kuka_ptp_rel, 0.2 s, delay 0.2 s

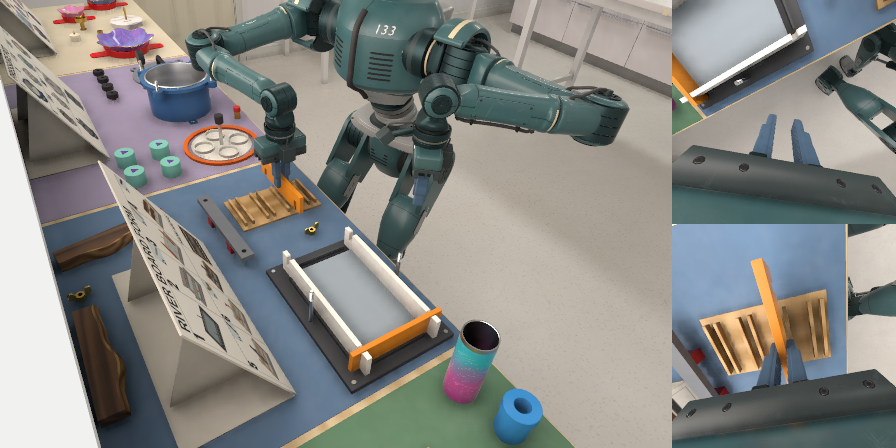R joints 81 18 -91 105 -100 89 12, 383 -6 61, 0 0 -100, -97 26 0, 9. L joints 103 83 -93 130 -82 97 -8, 322 330 170, 0 0 -100, -82 -58 0, 22. Torso joints 354. Base. Camera 1016 705 733, -58 -49 -65, -67 74 5

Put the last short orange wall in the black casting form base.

R: PTP_REL {A1 1.62, A2 8.06, A3 1.50, A4 3.29, A5 2.23, A6 1.00, A7 -10.83}
R: GRIP(0.0)
L: PTP_REL {A1 -0.03, A2 0.08, A3 -0.02, A4 -0.05, A5 -0.03, A6 -0.04, A7 -0.13}
